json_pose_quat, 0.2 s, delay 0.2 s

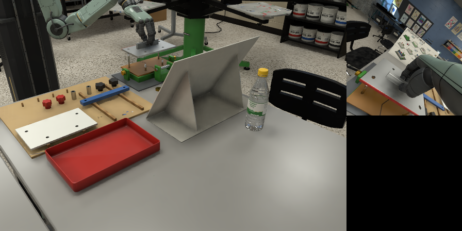R 530 219 1066, 18 -3 -98, 96 -22 19, 6, tips 20 47 148, 30 71 150, 9 71 149, -14 52 67. Base. Camera 1441 -847 1502, -50 70 -51, 81 59 1
{"arm": {"position": [0.530, 0.219, 1.066], "rotation": [0.070, 0.779, 0.620, 0.062], "gripper": 0.006, "thumb": [0.020, 0.047, 0.148], "index": [0.030, 0.071, 0.150], "middle": [0.009, 0.071, 0.149], "ring": [-0.014, 0.052, 0.067]}, "base": [0.000, 0.000, 0.000]}

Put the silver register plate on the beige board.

{"arm": {"position": [0.531, 0.213, 1.068], "rotation": [0.071, 0.779, 0.620, 0.063], "gripper": 0.000, "thumb": [0.024, 0.079, 0.132], "index": [0.027, 0.053, 0.142], "middle": [0.007, 0.055, 0.141]}}
